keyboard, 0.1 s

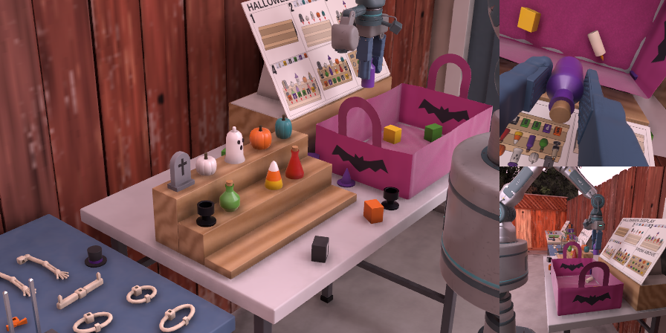R 294 634 1863, 0 100 1, -67 1 -74, 32. Base. Camera 861, 0 43 90, 100 1 0

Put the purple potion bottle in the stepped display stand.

> a17 r2 s23 x12
